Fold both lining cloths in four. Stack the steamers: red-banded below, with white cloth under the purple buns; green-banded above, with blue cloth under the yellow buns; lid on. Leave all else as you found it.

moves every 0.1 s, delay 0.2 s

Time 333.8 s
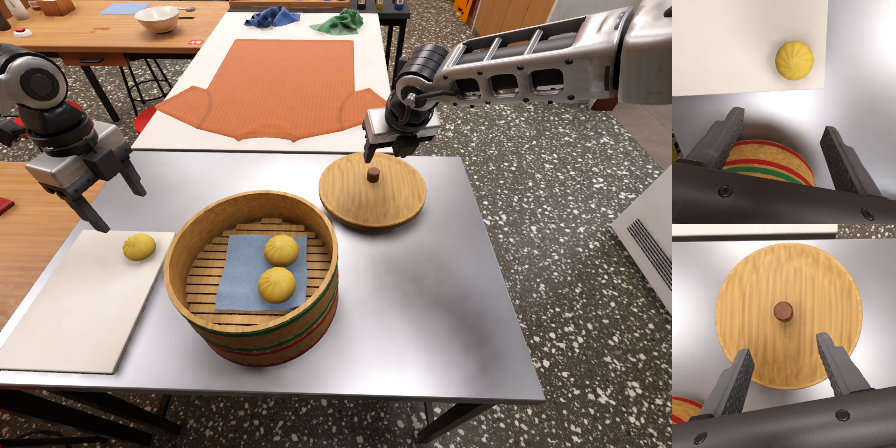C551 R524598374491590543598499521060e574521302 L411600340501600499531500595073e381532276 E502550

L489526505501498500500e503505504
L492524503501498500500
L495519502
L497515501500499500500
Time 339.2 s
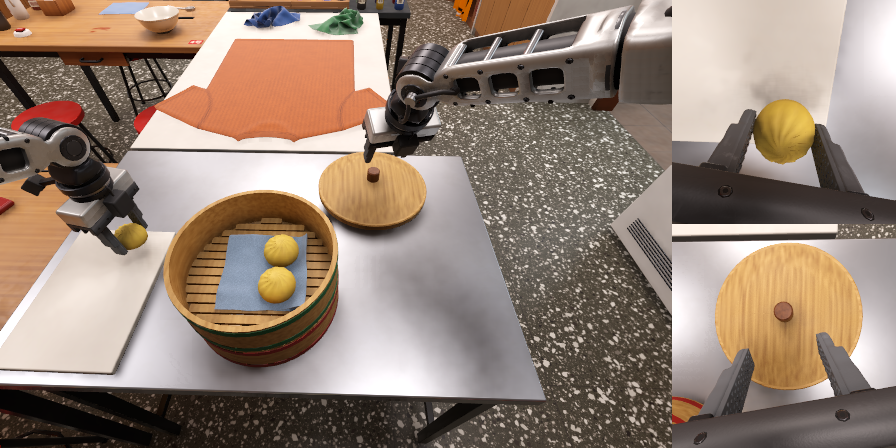C551 R524598374491590543598499521060e574521302 L403621343500600500523500597052e385541279 E502550

L509463496500498500500
L512462494
L516463493499498500500
L518466491499498500500
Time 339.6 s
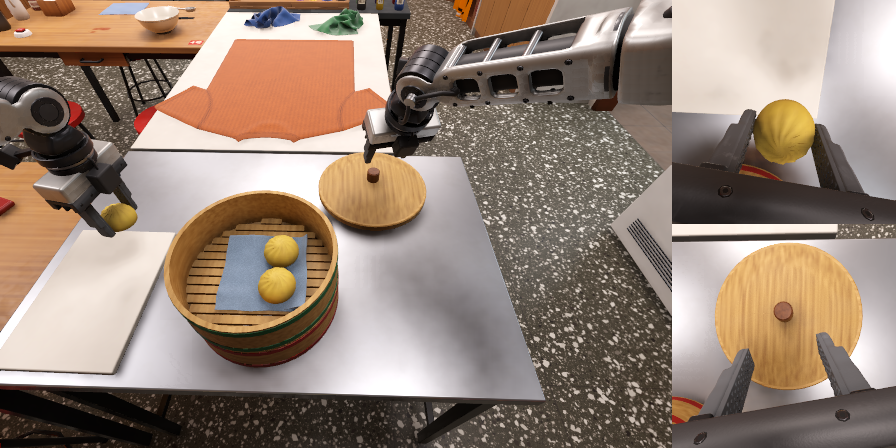C551 R524598374491590543598499521060e574521302 L406606342500600500522500598052e382535277 E502550

L523469490500497500500
L527472489500497500500
L532476488499497499500e502491505
L537481487499496499500e505491507
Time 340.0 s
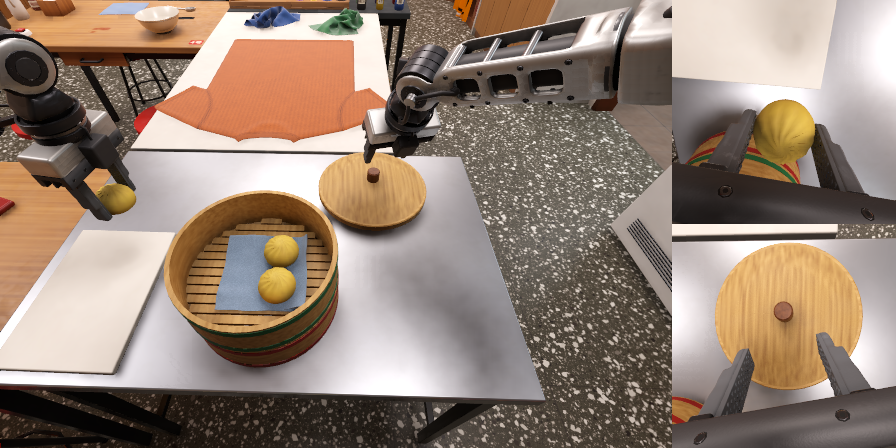C551 R524598374491590543598499521060e574521302 L415592338500600500518500598052e380530275 E502550

L538488487500496500500e507495510
L538495486500497500500e507498510
L539499485500497500500e509500513
L541500485500496500500e512500516
